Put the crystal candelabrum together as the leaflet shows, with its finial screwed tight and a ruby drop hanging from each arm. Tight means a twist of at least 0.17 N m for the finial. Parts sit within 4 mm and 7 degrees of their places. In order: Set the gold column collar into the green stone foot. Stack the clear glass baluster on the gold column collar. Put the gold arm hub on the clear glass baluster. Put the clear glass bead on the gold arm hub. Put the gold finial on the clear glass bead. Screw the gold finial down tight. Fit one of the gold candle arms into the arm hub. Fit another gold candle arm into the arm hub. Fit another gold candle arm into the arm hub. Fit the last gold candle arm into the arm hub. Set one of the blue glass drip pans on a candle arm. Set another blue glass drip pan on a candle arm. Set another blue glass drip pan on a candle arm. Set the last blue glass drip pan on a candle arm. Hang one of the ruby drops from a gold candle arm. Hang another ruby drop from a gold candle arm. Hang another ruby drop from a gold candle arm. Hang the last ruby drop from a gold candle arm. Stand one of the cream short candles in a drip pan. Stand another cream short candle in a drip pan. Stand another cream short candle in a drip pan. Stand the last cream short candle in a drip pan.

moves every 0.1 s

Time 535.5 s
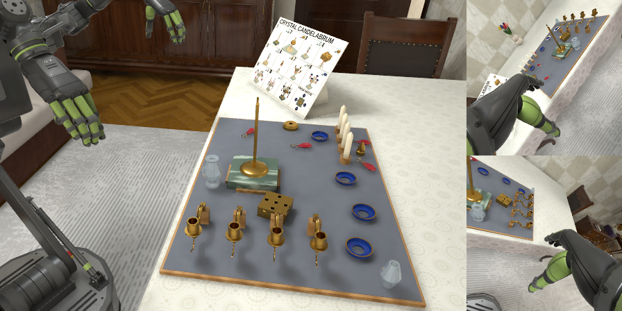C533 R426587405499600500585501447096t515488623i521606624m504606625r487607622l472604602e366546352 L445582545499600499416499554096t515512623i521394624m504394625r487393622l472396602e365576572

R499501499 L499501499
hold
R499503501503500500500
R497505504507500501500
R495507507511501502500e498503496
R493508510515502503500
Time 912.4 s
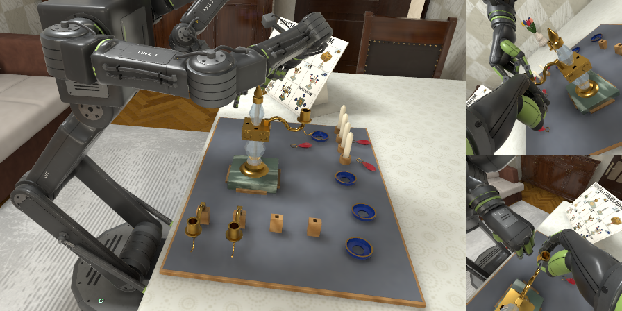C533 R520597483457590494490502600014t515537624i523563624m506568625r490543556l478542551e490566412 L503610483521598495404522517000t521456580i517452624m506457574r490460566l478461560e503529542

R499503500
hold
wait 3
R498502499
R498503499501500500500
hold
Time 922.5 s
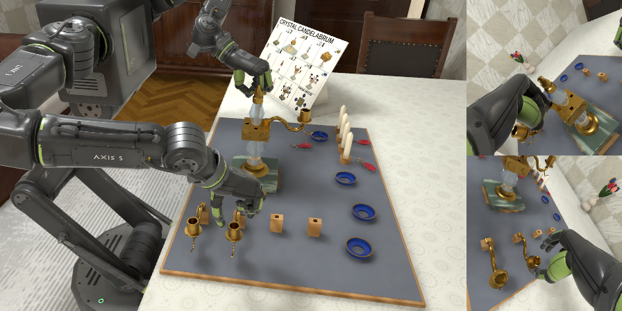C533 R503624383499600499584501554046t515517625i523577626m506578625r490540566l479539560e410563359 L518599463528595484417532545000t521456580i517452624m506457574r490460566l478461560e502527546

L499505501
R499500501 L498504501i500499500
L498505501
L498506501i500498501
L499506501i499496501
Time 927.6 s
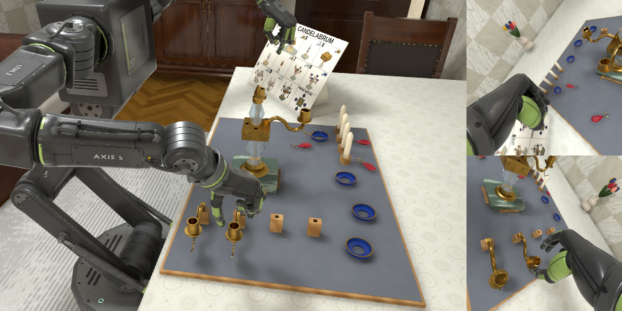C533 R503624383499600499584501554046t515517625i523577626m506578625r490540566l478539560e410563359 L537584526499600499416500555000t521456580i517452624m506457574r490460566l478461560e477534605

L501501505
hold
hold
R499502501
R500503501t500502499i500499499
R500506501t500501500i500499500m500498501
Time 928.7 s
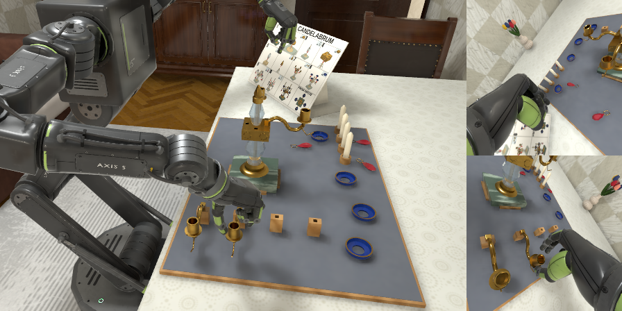C533 R503630383499600499584501554037t515522624i523573625m506574625r490540566l479539559e411564359 L537584527499600499416499555000t521456580i517452624m506457574r490460566l478461560e477535606

R499508501
R499505501l500500501
hold
hold
hold
Rt500505500i500495500m500495500
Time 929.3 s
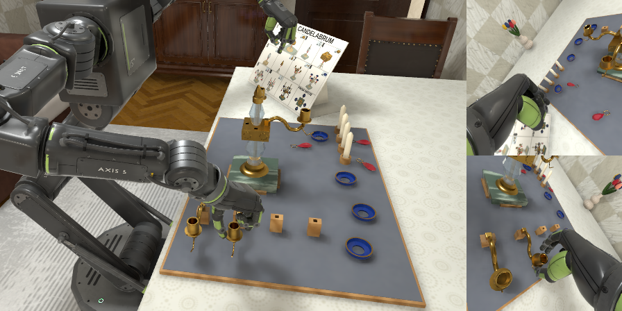C533 R503632383499600499584501554038t515521625i523573625m506573625r490540567l479539560e412565359 L537584527499600499416499555000t521456580i517452624m506457574r490460566l478461560e477535606

hold
Rt500505500i500495500m500495500
Rt500505500i500495500m500495500
Rt500504500i500495500m500495500
Rt500505500i500495500m500495500
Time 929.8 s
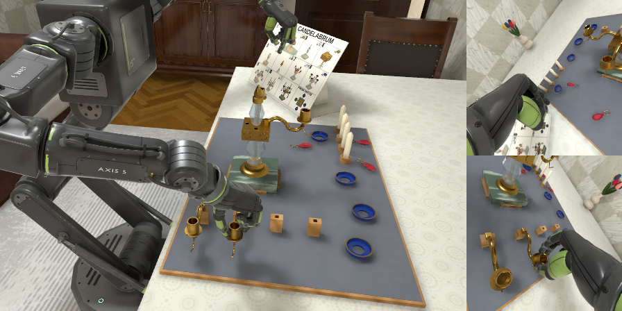C533 R503632383499600499584501554022t515528625i523564625m506564625r490540567l479539560e412565359 L537584527499600499416499555000t521456580i517452624m506457574r490460566l478461560e477535606

Rt499500500i500495500m500495500
Rt500499500i500499500m500495500
Rm500494500
Rt500503499i500498499m500499499
Rt501515496i499493498m500496497r500500498l500500498
Rt502523493i499489497m499493496r500500497
Rt502524493i498488497m499491496r500500497l501500497
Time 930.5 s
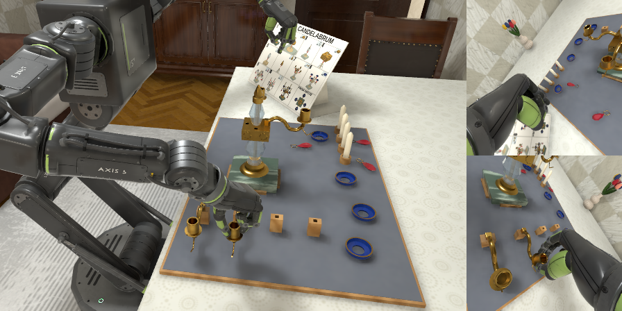C533 R503632383499600499584501554016t515530624i524562625m506560625r490540565l479539558e412565359 L537585527499600499416499555000t521456580i517452624m506457574r490460566l478461560e477535606

Rt502522493i498488496r500500497
Rm500491496r500500497l501501497
Rr500500497
Rr500500497l500500498
Rr500500497l500500498
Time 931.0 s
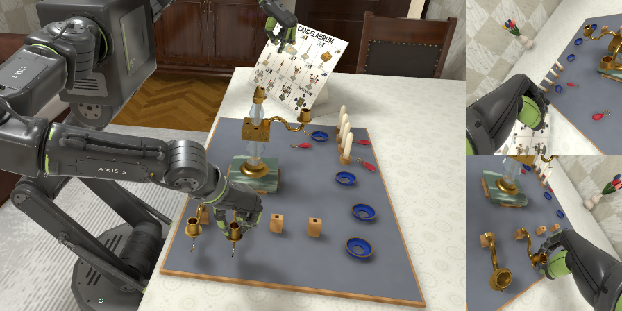C533 R503632383499600499584501554016t515530624i524562626m506559625r490540560l479540554e412565359 L537584527499600499416499555000t521456580i517452624m506457574r490460566l478461560e477535606

hold
Rr500501498l500501498
hold
hold
Ri498488496r499501499l500501499
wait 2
R500500500502500499500r500501499
R500499500504500499500
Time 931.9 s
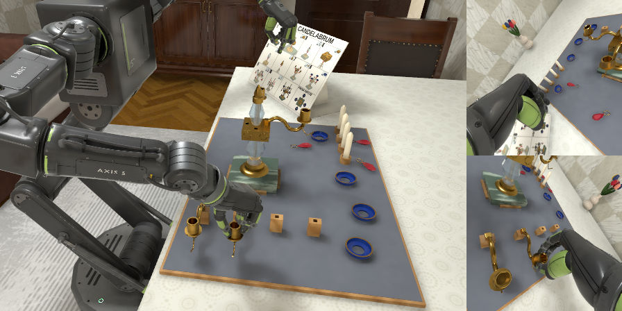C533 R503632383500600501584499554015t515530624i524562626m506559625r490542556l478542551e412565359 L537584527499600499416499555000t521456580i517452624m506457574r490460566l478461560e477535606

R499499500504500499500
R499499500503500500500
R499498500502500500500
R499497501502500500500i497487495m500492497r500501499
R499496500
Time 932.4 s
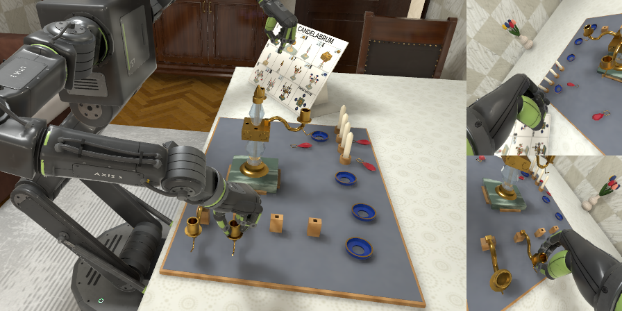C533 R503631383500600506584497553016t515531624i524562626m506559625r490543556l478542551e411564359 L537585527499600499416499555000t521456580i517452624m506457574r490460566l478461560e477535606

R499496500t503524491i497485494m500490496
R500495500500500499500t503526490i497483494m499489495
R500494500t503529488i497481493m499487494
hold
Ri497481492m500489494
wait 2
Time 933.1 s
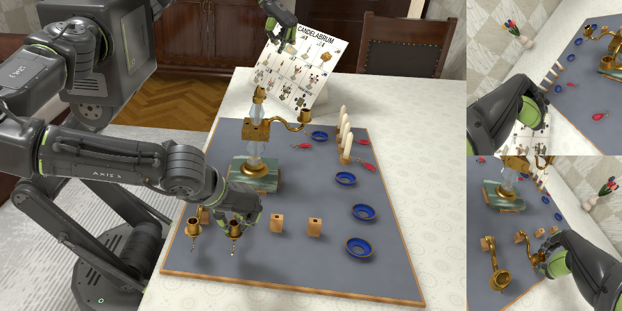C533 R503630383500600506584496553014t516531624i524563626m506558625r490543556l478542551e411564359 L537584527499600499416499555000t521456580i517452624m506457574r490460566l478461560e476535606

R500498501501500500500
R499500500502500499500
R499501500503500499500
R499502500504500500500
R499502500505500500500
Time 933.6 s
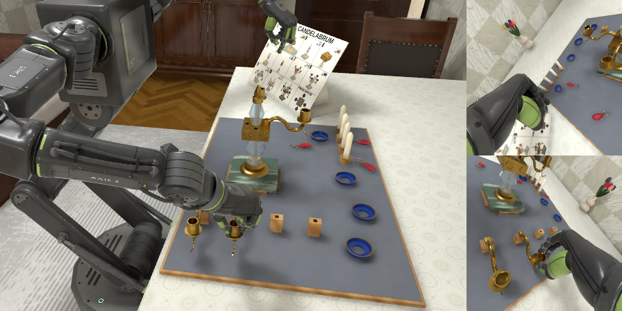C533 R503630383502599512585493553014t516531624i524562626m506557624r490543556l478542551e411564359 L537584527499600499416499555000t521456580i517452624m506457574r490460566l478461560e477535606

R499503500505500500500t501528488i496480492m500490495 L500501501
R499503501505499499500t500521492i497484494m500494497
R498502501504499499500t500520493i497485494m500495498
R498501501503500500500
Rt501523492i498483494m500493497
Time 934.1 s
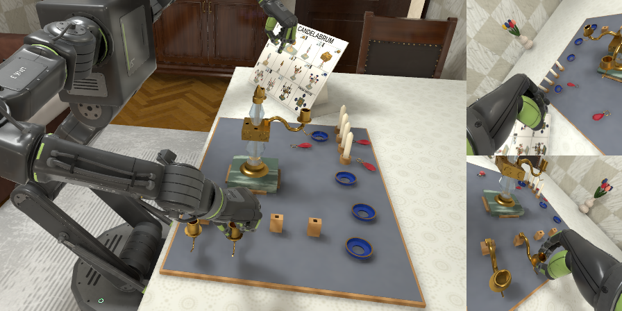C533 R503631382502598518584488552015t515531624i523563626m506558625r490543556l478542551e411565359 L537584527499600499416499555000t521456580i517452624m506457574r490460566l478461560e477535606

Rt501526490i498482493m500491496
Rt502529488i497480492m500490495
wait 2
Rt501528489
R498499501
R498498501
R499497501
R499496501
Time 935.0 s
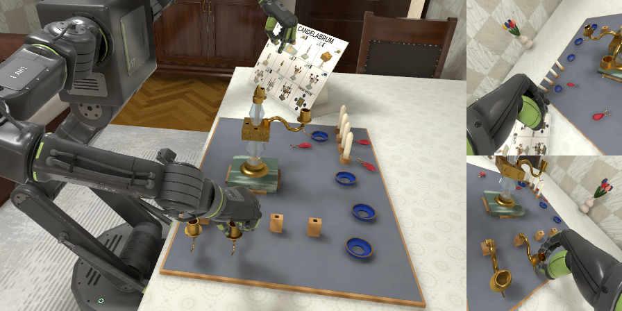C533 R503630383502598518584488552014t516531624i524563626m506558625r490543556l478542551e411565359 L537584527499600499416499555000t521456580i517452624m506457574r490460566l478461560e477535606

hold
hold
R499500501t500521492i498484494m500493497
R500502501t500507498i499495498m500497499
Rt500499500i500501500m500501500
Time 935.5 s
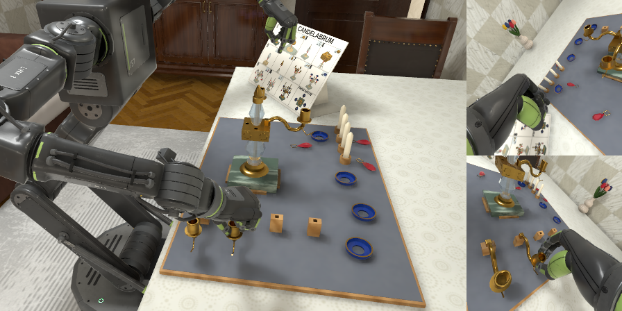C533 R503630383502598518585488552016t516530624i524563626m506558625r490543556l478542551e411565359 L537584527499600499416499555000t521456580i517452624m506457574r490460566l478461560e477535606

R499502502
R499501502t500498500i500503500m500503500
R500499501t500497500i500505500m500506500r500500501
R500496500t500488500i500512500m500517500r500499502l500500503
R499493500499502500500t500487500i500509500m500514501r500498506l500499503
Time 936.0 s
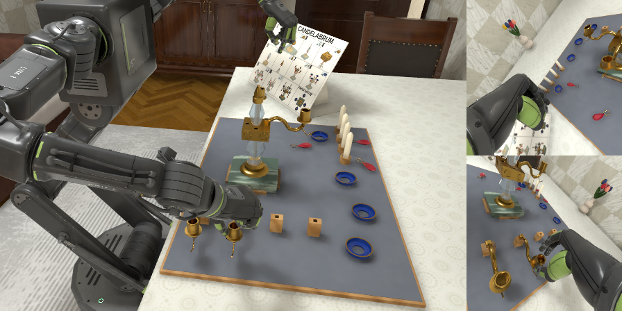C533 R503629383502598519585488552036t515521624i524573626m506571625r490542557l478542553e411565359 L537584527499600499416499555000t521456580i517452624m506457574r490460566l478461560e477535606

R499491501498504500500t500493500m500508500r500499504l501498506
R499489503497506501500t500499500r500497504l500499503
R499491506496509501500t500502500r500498504l500500503
R500493509496511501500t500503500i500498499r500500505l500499503
R501496513495513501500t500508499i500496499m500498499r500501502l501499502
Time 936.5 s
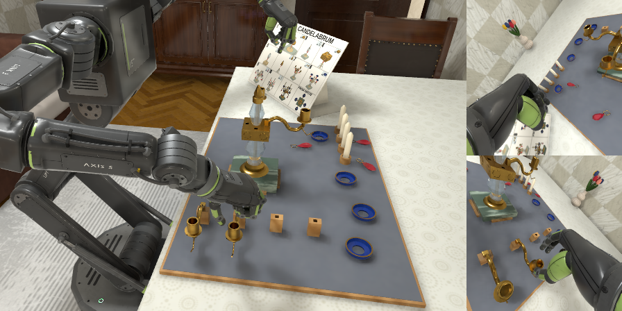C533 R503625385503599512592493539041t515519624i524574625m506575625r490540565l478539559e407563359 L537584527499600499416499555000t521456580i517452624m506457574r490460566l478461560e477535606

R501498515494514501500t500504500i500497500m500497500r500501502l501499502
R502500516494514501500t500508499i499496500m500496500r500500499l501500500
R502507516494515502500t499500501i500499501r500500501
R503504517494515502500t500505499i500497499m500498499r500500499l500500499
R502512517495515501500t500498501i501500500m500501501r500500501l500500501
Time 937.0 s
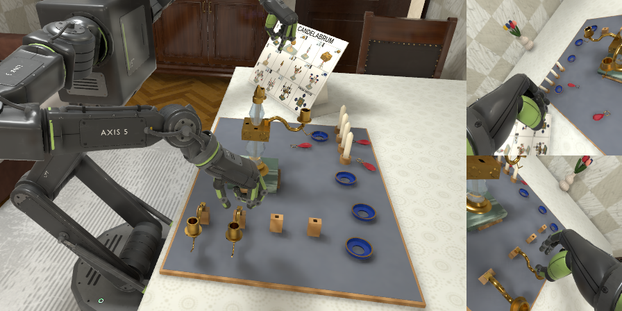C533 R504623393501600500599499514029t515526624i524569625m506571624r490540565l479539559e410564359 L537583527499600499416499555000t521456580i517452624m506457574r490460566l478461560e476534605

R502513517495515501500m500499501l500500501
R501514516494514501500t500498501m500501501e524504500
R501514515494513501500i500499500m500498500
R501513513495511501500
R500512510497508501500
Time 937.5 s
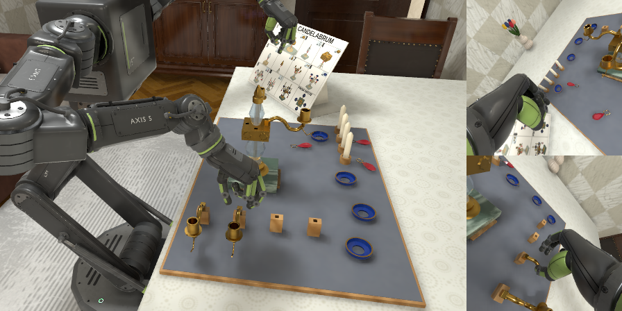C533 R505628400498600491600501490031t515524625i524569625m506570625r490540566l479539560e422567359 L537585527498600499416499555000t521456580i517452624m506457574r490460566l478461560e477534606

R501503506498505500500
hold
R498501501500501500500
hold
hold
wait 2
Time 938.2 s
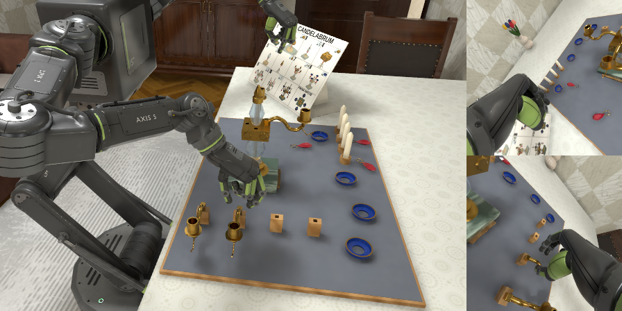C533 R505629401498599490599501487031t515524625i524569625m506569625r490540566l479539560e425568359 L537584527499600499416499555000t521456580i517452624m506457574r490460566l478461560e477534606

hold
R499501500
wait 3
R500503500
R500504500t500503499
R499507500t500502499i500499500m500499500
R498509500i499500500m501500500
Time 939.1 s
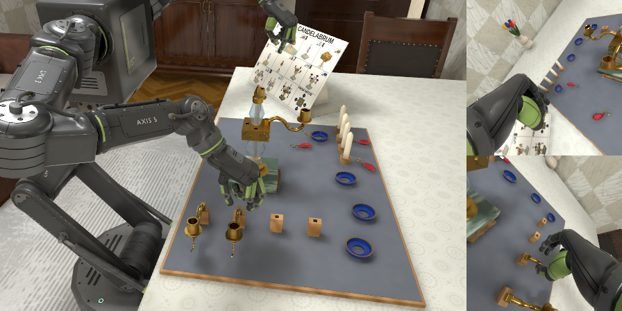C533 R505631401498599490599501487028t515526624i524569625m506569625r490540566l479539560e425568359 L537584527499600499416499555000t521456580i517452624m506457574r490460566l478461560e477534606

R498512501t500506499i499497499m500497499r500500499l500500499
R498513501t500502500i500497500m500497500
R498512501t500507499i500496500m500496499
R499510500t500499501i500499501m500499501
R499508500t500504499i500498499m500497499
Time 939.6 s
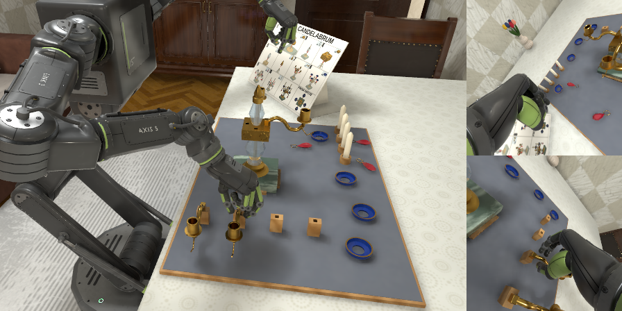C533 R505636401498599490599501487020t515530624i523565625m506565625r490540565l479539559e425570360 L537584527499600499416499555000t521456580i517452624m506457574r490460566l478461560e477534606

R499505500t500497501i501500500m500500501r500500501l500500501
Ri500501500
Ri500501501
R499501501
hold
Rt500506500i500494500m500494500
hold
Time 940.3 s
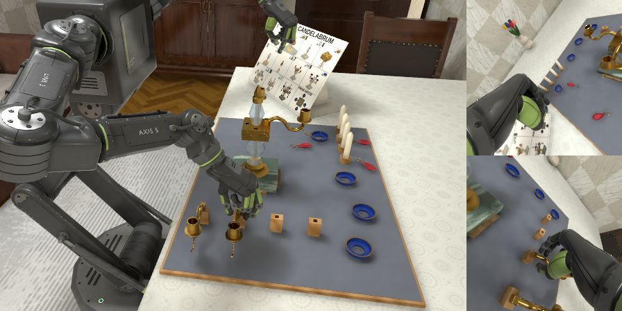C533 R505637401498599490599501487019t515530625i524564626m506564626r490540566l479539560e426570360 L537584527499600499416499555000t521456580i517452624m506457574r490460566l478461560e477534606

Rt500506500i500493500m500494500
Rt500505500i500494500m500494500
Rt500505500i500494500m500494500
Rt500505500i500498499m500496499
Rt501511496i498493497m499494496r500500499l500500499
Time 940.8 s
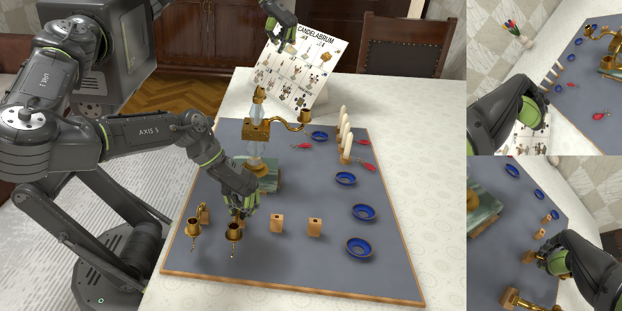C533 R505637401498599490599501487006t515536625i524557626m507556627r490540566l479539560e426570360 L537584527499600499416499555000t521456580i517452624m506457574r490460566l478461560e477534606

Rt502522490i497487494m499489493r500500497l500500497
R499501500t504530485i496483493m499485492l501500497
Rr500500497
Ri497483493r500500497l501501497
Rt502519491i498489495m497492496r500500497
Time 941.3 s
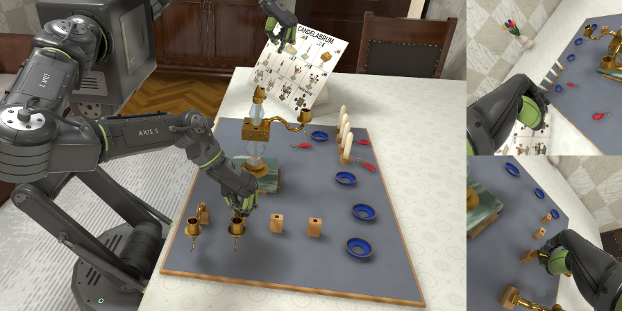C533 R505637401498599490599501487000t516545622i523552624m508550623r490540562l479539556e425571360 L537584527499600499416499555000t521456580i517452624m506457574r490460566l478461560e477534606

Rt501512495i499492497m498496498r500500497l500500498
Rt500508497i498494498m499497499r500500497l500500498
Ri499494498l500500498
Rt501508497i499495498m500498499r500501498l500501498
Ri499494498
Rr499501498l500501499
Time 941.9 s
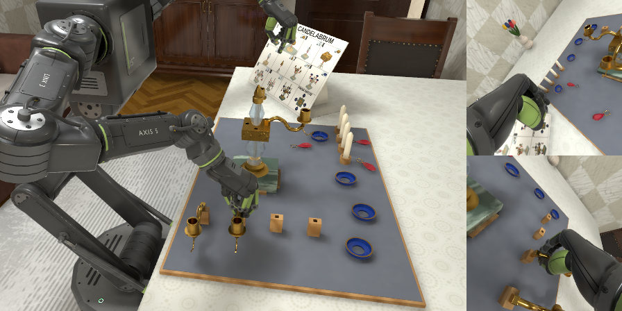C533 R505637401498599490599501487000t516543622i524552625m506550623r490541557l479541552e425571360 L537584527499600499416499555000t521456580i517452624m506457574r490460566l478461560e477534606

Rr499501499l500501499
hold
Rm499497499r500502499
Rt501510496i498493497m499496498
Rt501515494i498491496m499494497
R499499501t502517492i497490495m500493496
R498498502t501510496i498494497m500497498
R498496501t501511496i498493497
R499496501t501514495i498491497m499496498
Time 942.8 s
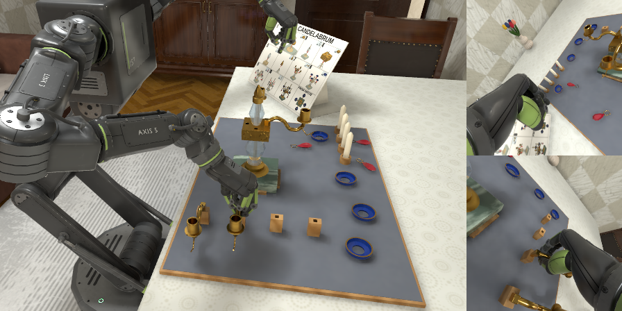C533 R504637401498599490599501487000t516544622i523553625m506549623r490543556l478542551e425570360 L537584527499600499416499555000t521456580i517452624m506457574r490460566l478461560e477534606

R499498501t501512495
Rt501509496i499493497m500497498
Rt501512495i499491496m500496498
Rt502515493i498490496m500494497
Rt501512495i498492497m500495498
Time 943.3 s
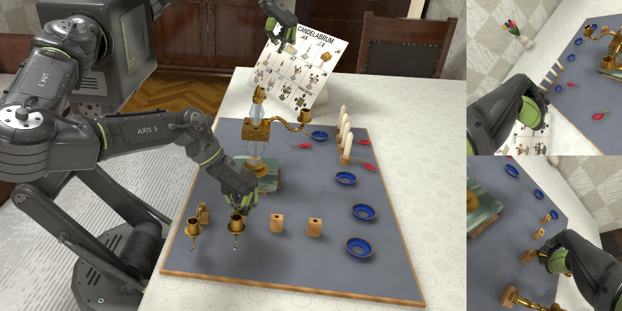C533 R504636401498599490599501487000t516545622i524553625m506549623r490543556l478542551e425570360 L537584527499600499416499555000t521456580i517452624m506457574r490460566l478461560e477534606

Rt500504498i499497499m500499499
Rt500498500i500501500m500502500
Rt500497500i500503500m500504500
Rt500496500i500505500m500505500
hold
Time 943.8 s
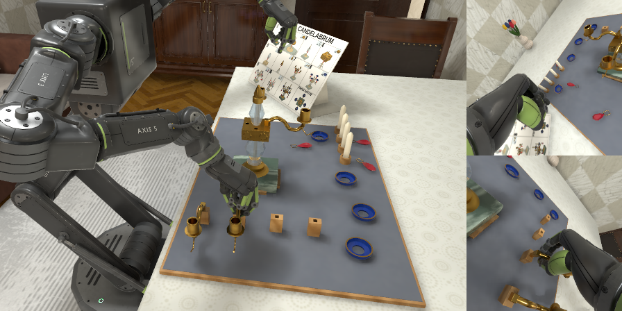C533 R504636401498599490599501487000t516541622i524556625m506553623r490543556l478542551e425570360 L537584527499600499416499555000t521456580i517452624m506457574r490460566l478461560e477534606

hold
hold
Rt500494501i500507500m500507501r500499502l500499501
Rt499489501i500511499m500511501r500500504
Rt499489502i500509500m500510502r500499503l500498505
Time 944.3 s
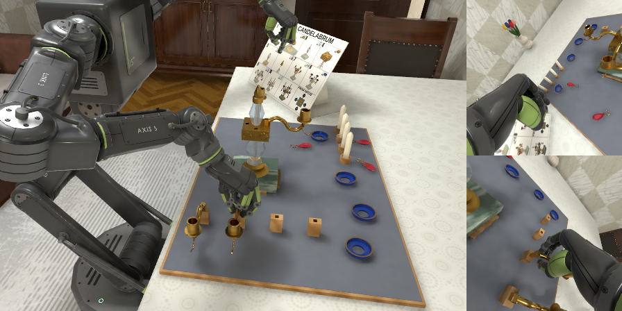C533 R504636401498599490599501487014t516534623i524565625m506561624r490542558l478541552e425570360 L537584527499600499416499555000t521456580i517452624m506457574r490460566l478461560e477534606

Ri500503500r500498506l500499504
Rt500494501i500501501m500504501
R499499500m500503500r500499505l501499503
R499497500r500500502l501499503
R499492500r500500502
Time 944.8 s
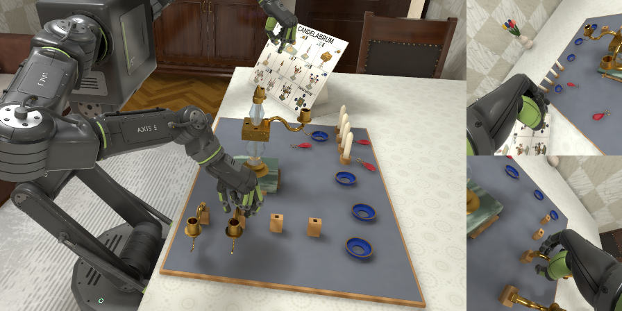C533 R504635401498599490599501487030t515525625i524569626m506569625r490540565l479539558e425570360 L537584527499600499416499555000t521456580i517452624m506457574r490460566l478461560e477534606

R499488500500499500500l500500502
R499486499500496500500
R499485498501494500500t500499500i500501500m500501500
R499486496501491499500
R499489495502488499500m500501500
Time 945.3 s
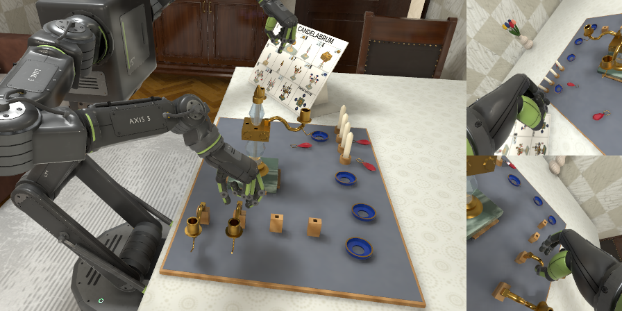C533 R504627400499600490600500496031t515524625i524570626m506570625r490540566l479539560e420567359 L537584527499600499416499555000t521456580i517452624m506457574r490460566l478461560e477534606

R498491494502485500500
R499491493502484499500t500499500i500501500m500501500
R499492492503483499500
R499492492503483499500t500498500m500501500
R499491492502483499500
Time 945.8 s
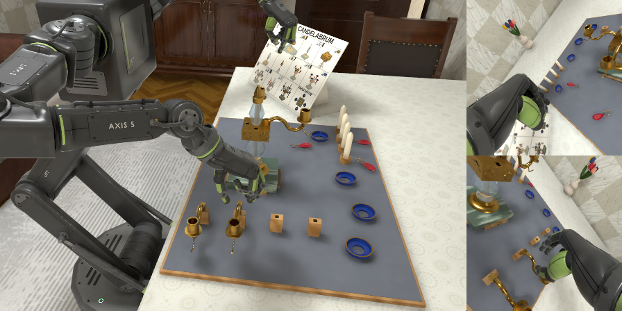C533 R504622396503600495597499525033t515523625i524571626m506571625r490540566l479539560e412563359 L537584527499600499416499555000t521456580i517452624m506457574r490460566l478461560e477534606

R499491493502483499500i500501500m500501500
R498492493502483499500
R498494493502482499500t500499500i500501500m500501500
R498496492502482499500
R499498492503483499500t500499500i500501500m500501500
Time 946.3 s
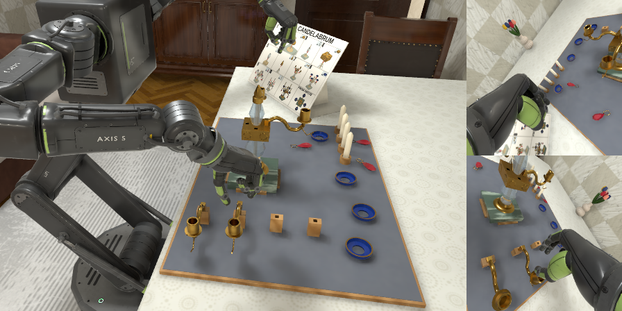C533 R504618392505600500584496554036t515521625i524572626m506572625r490540566l479539560e410562359 L537584527499600499416499555000t521456580i517452624m506457574r490460566l478461560e477534606

R499500493503483499500
R499501493502482499500t500499500m500501500
R498502492502482499500
R499502492502483499500t500499500i500501500m500501500
R499502492502483499500
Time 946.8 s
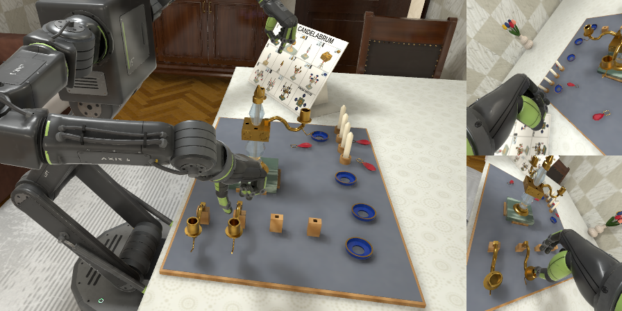C533 R504618388506600507562491578038t515520625i524573626m506574625r490540566l479539560e414564358 L537584527499600499416499555000t521456580i517452624m506457574r490460566l478461560e477534606

R498502492502483499500t500499500i500501500m500501500
R498502492502483499500
R499502493502483499500t500499500i500501500
R499502493502483499500e518500501 Le498498500
R499502493502483499500t500499500m500501500
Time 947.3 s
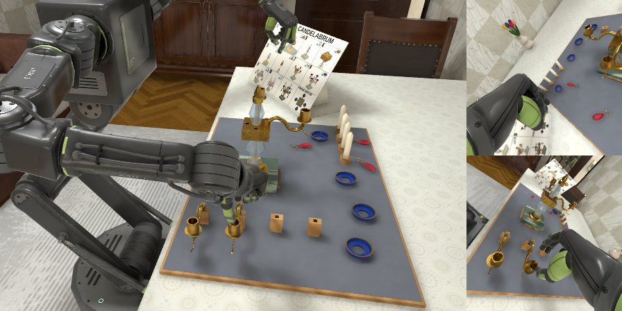C533 R503619384505599513534486593040t515519625i524574626m506575625r490540566l479539560e422566359 L537584527499600499416499555000t521456580i517452624m506457574r490460566l478461560e476534606

R499501493502484499500
R498502494502487500500
R499502496501491500500
R499502498500494500500
hold
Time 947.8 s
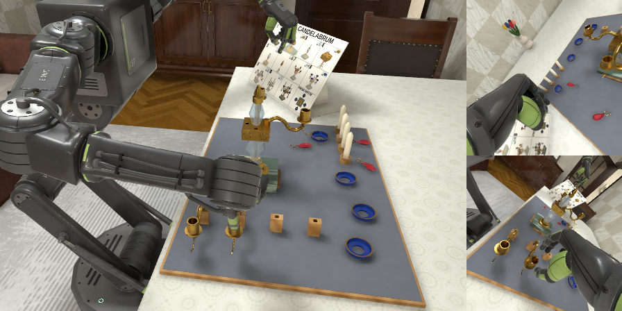C533 R503619381503599517513483598041t514519625i524575626m506575625r490540566l479539560e429567360 L537584527499600499416499555000t521456580i517452624m506457574r490460566l478461560e476534605

hold
hold
R499501501
R499503501m500499500
R498506501
R498509502t501501500i500499500m500499500
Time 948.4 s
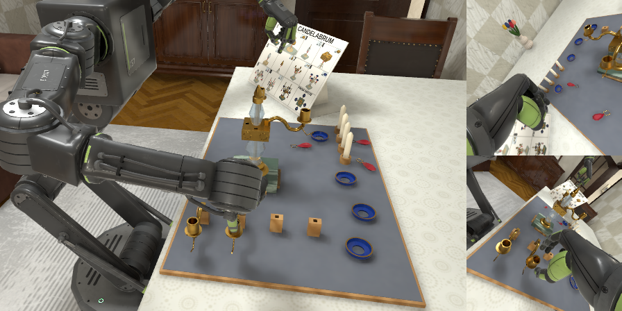C533 R503621381502599517513483598041t514519625i524575626m506575625r490540566l479539560e430567360 L537584527499600499416499555000t521456580i517452624m506457574r490460566l478461560e476534606

R499510503m500499500
R499511503t500502500i500498500
R499512502t500501500m500499500
R499512502t500502500
R499511502t500501500m500499500
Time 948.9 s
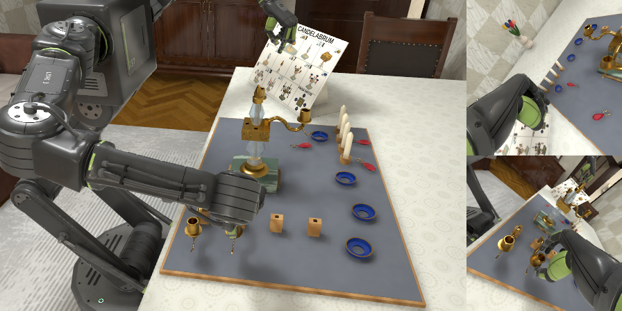C533 R503627382502599517513483598037t515521625i524573626m506573625r490540566l479539560e430569360 L537584527499600499416499555000t521456580i517452624m506457574r490460566l478461560e476534606

R499509502
R499506502
R499504501
hold
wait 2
Rt500505500i500493500m500495500
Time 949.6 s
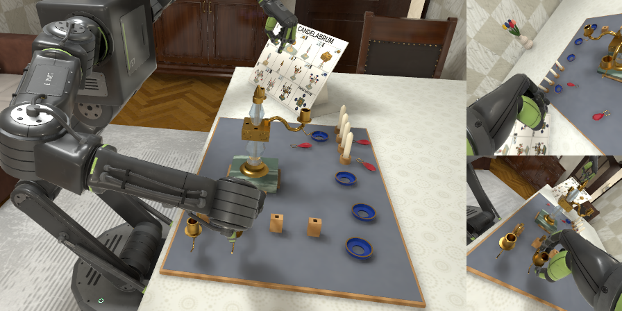C533 R502629382502599517513483598037t515521625i524573626m506573625r490540566l479539560e430570360 L537584527499600499416499555000t521456580i517452624m506457574r490460566l478461560e476534605

hold
Rt500505500i500493500m500495500
R499501501t500505500i500493500m500495500
Rt500505500i500493500m500495500
Rt500505500i500498499m500495500
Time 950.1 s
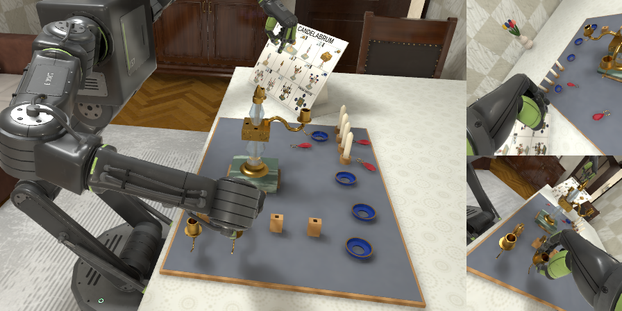C533 R502629383502599517513483598020t515529625i524562626m506565626r490540566l479539560e430570360 L537584527499600499416499555000t521456580i517452624m506457574r490460566l478461560e476534606

Rt500500499m500495500
Rt501512496i498490497m500494497r500500499l500500499
Rt502522492i497485496m500491495r500500497l501500497
Rt502524492i497484495m499490495
R499500500r500500497l501501497
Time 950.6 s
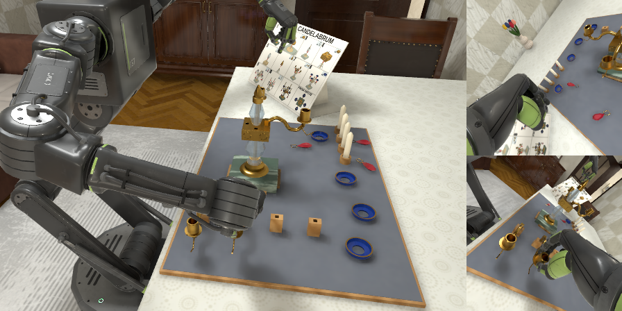C533 R502630383502599517513483598016t515531624i524561626m506562625r490540564l479539557e430570360 L537584527499600499416499555000t521456580i517452624m506457574r490460566l478461560e476534606

Rr500500497l501501497
Rr500500497
Rt503522492r500500497l500500498
hold
Rr500501497l500500498
hold
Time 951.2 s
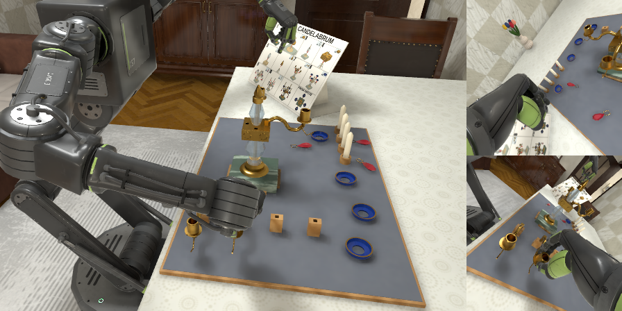C533 R502629383502599517513483598015t515532624i524561626m505562625r490540559l479540553e430570360 L537584527499600499416499555000t521456580i517452624m506457574r490460566l478461560e476534605

hold
Rr499501499l500501499
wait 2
R499500500502500499500r500501499l500501499
R499500500504500499500
R499499500504500499500
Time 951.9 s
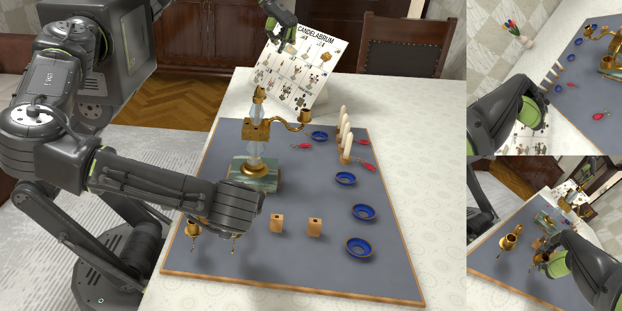C533 R502629383503598519513480597015t515532624i524561626m505562625r490542556l478541551e430570360 L537584527499600499416499555000t521456580i517452624m506457574r490460566l478461560e476534605

R500498500
R499497500501500500500
R499496500t503523492i497484494m501488495r500501499
R499496501t503521492m501489495
R499496501
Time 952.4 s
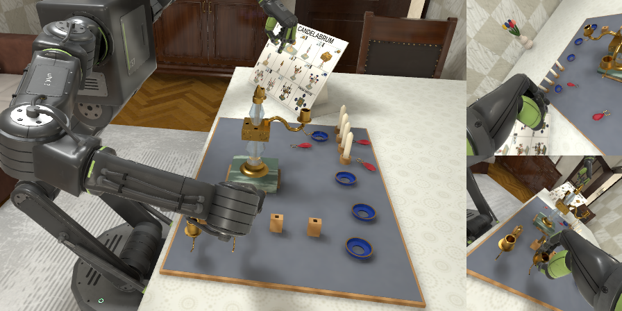C533 R502628382503598521513479597015t515532624i524561626m506562625r490543556l478542551e430570360 L537584527499600499416499555000t521456580i517452624m506457574r490460566l478461560e476534606

hold
hold
Rt503524491
Rt503527489i497483493m499488494
R499500501t504531487i497480492m499485493
R499498501
